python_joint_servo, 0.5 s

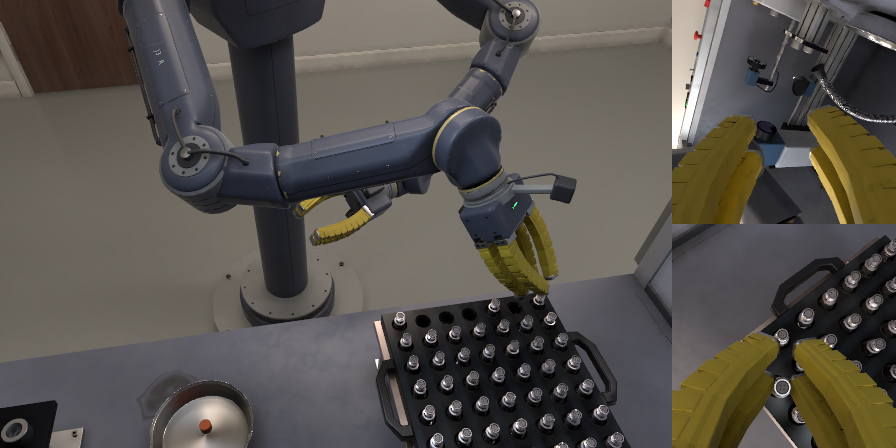R joints 65 24 -60 82 65 -85 -119, 817 -126 224, 63 14 -76, 22 -98 0, 9. L joints 71 10 -118 90 -114 -34 -134, 455 -243 148, -10 -100 -1, 87 -8 -48, 36. Camera 971 -640 806, -52 47 -71, 67 74 0
right.servo_j([1.131, 0.419, -1.039, 1.437, 1.133, -1.490, -2.070])
right.gripper.move(0.009)
left.servo_j([1.231, 0.172, -2.057, 1.566, -1.983, -0.592, -2.332])
left.gripper.move(0.036)

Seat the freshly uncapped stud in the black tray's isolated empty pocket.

right.servo_j([1.087, 0.413, -1.054, 1.411, 1.072, -1.420, -2.093])
right.gripper.move(0.007)
left.gripper.move(0.035)
